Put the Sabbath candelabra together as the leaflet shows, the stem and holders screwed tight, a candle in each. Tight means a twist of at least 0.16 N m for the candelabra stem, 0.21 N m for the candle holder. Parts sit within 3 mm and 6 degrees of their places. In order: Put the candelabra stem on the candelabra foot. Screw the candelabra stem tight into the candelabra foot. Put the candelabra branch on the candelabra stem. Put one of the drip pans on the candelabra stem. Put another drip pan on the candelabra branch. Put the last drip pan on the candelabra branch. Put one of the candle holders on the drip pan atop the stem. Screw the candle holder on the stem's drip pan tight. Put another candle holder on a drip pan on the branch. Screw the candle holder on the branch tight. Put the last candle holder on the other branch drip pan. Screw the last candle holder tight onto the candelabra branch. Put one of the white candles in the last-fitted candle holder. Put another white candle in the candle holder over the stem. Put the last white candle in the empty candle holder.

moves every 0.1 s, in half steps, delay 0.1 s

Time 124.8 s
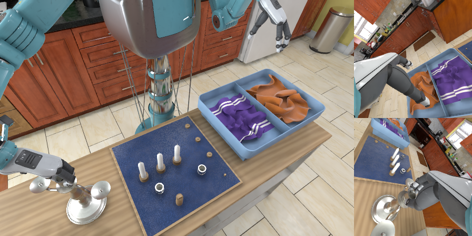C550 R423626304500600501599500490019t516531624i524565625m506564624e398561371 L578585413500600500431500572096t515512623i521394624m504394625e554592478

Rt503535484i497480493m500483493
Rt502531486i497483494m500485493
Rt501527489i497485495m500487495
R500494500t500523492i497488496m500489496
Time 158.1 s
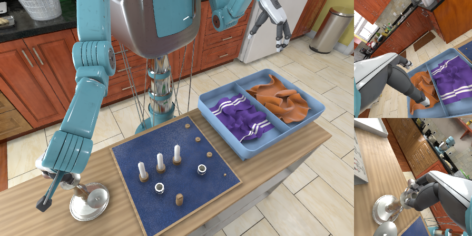C550 R425628305500600501411500546016t516531624i523559624m508566625e445575366 L578585414500600500431500572096t515512623i521394624m504394625e554592478

Rt504516495i499494498m499489496
Rt500499500i500501500m501500500
Rm504501500
Rt500499500i500503500m502502500
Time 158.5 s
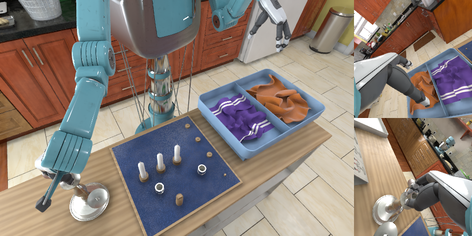C550 R425628305500600501411500546017t515530624i523558624m505566626e445575366 L578585413500600500431500572096t515512623i521394624m504394625e554592478

Rt500499499i500503500m501502499
Rt501497499i500505500m501504499
Rt500492500i500510501m500507500
Rm499505500
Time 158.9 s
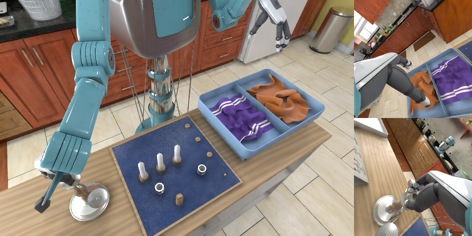C550 R424628305500600500411500546023t515527623i523562624m507569625e444575366 L578585413500600500431500572096t515512623i521394624m504394625e554592478

Rt500496501i501507501m499501500
hold
R498498500500476500500
R498496498500440500500i500501500
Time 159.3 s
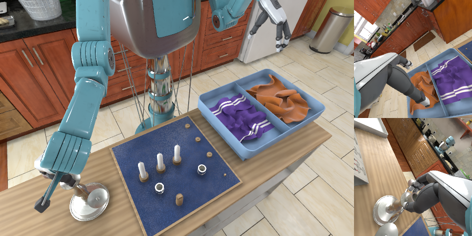C550 R424628305500600500411500545036t515521624i524571625m507573625e444575366 L578585413500600500431500572096t515512623i521394624m504394625e554592478

R500496500500414498500
R498496500500400498500
R498500502500392500500
R498502502500388500500e405538576
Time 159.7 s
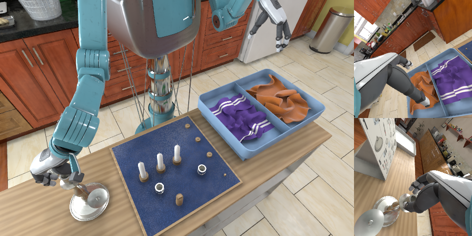C550 R424627305500600500402501482037t516521624i524572625m507572625e437588379 L578585413500600500431500572096t515512623i521394624m504394625e554592478

R498500500500386500500t499501500
R496500500500384500500
R494500498498386498500t497503499
R494498498500386498500t497504499
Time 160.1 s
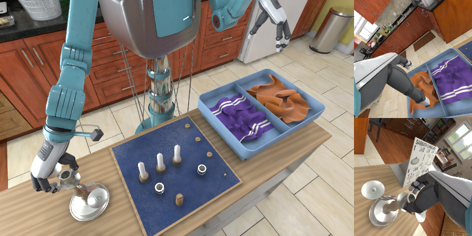C550 R424627305499600501448500415039t517518625i524572625m507572625e417593393 L578585413500600500431500572096t515512623i521394624m504394625e554592478

R496496496500396498500t498502499i500497500m500497500
R496496494498438496500t499501500i500491500m500491500
R498498496498478496500t501504500i500498500m500499500
Rt502518496i499495498m500495497
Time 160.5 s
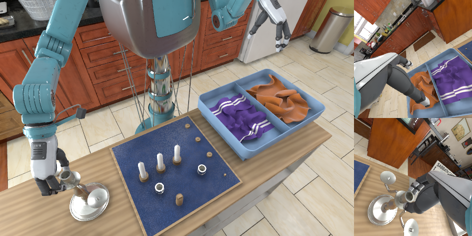C550 R424627305500600500504500400033t515520624i524567625m507567625e399586398 L578585413500600500431500572096t515512623i521394624m504394625e554592478

Rt503533490i498490496m499490495
Rt505540484i498484494m499485493
Rt504534486
Rt505533485i497479493m500491497
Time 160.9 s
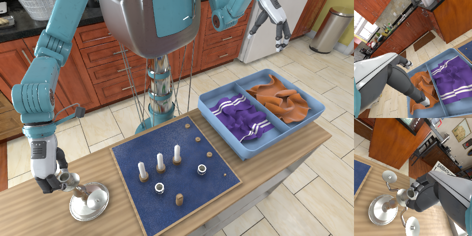C550 R424627306500600500505500400016t515532622i524567624m506557620e399586398 L578585414500600500431500572096t515512623i521394624m504394625e554592478

Rt505533485i497477492
Rt506534484i497476492m500492498
Rt507535484
Rt509535484i496476492m499493498
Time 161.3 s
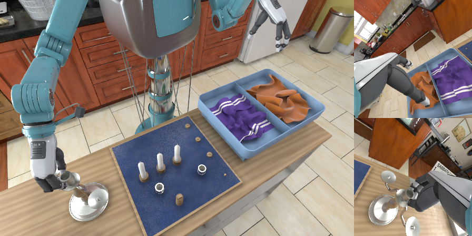C550 R423627305500600500505500400007t509536621i525564624m506552619e399586398 L578585414500600500431500572096t515512623i521394624m504394625e554592478

Rt512527489i496481494m500499501
Rt511520493i496484495m500503503
Rt511511497i496487496m500504503
R502502496500508500500t511505499i497490497m500507503
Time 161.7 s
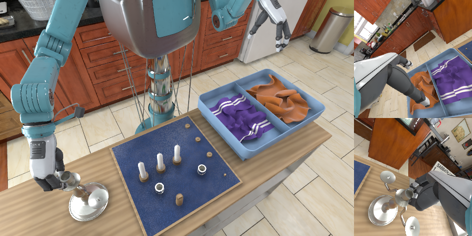C550 R423627305500600500505500400007t510536622i525564625m506551620e399586398 L578585414500600500431500572096t515512623i521394624m504394625e554592478

R504502496502530500500t509502500i498493498m501506502e520510495
R506500498502554500500t506501500i499496499m501506502
R508500498500566500500t505500501i500498500
R508502498500568500500t502501500
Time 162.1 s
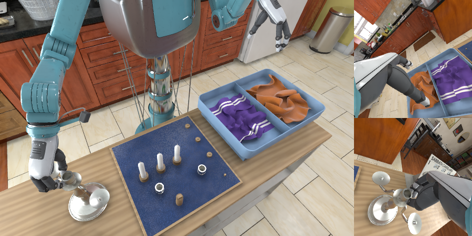C550 R423627305500600500479500402010t513534623i523560624m506559623e403588397 L578585414500600500431500572096t515512623i521394624m504394625e554592478

R506502498500568500500i501500500m500501501
R506502498500566500500t503497501i501503501m500503501
R506502498498550500500t505496502m500503501
R500500498500482500500t506496502
